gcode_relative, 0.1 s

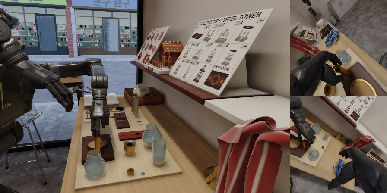R 361 -242 1095, 0 1 -100, 99 17 0, 96, tips 15 -12 123, 21 106 124, 4 106 125, -13 107 122, -28 104 102. L 435 -14 905, 0 1 -100, -18 98 0, 30, tips 15 -23 125, 24 -67 125, 6 -69 125, -10 -42 58, -22 -40 53. Base. Camera 642 -770 1281, 0 96 -27, 100 1 2

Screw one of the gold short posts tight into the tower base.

T2 G91 G1 X0.0 Y0.0 Z0.0 A0.2 B0.0 C7.8 S30.5
T2 M100 (thumb) -0.2 -1.1 0.0
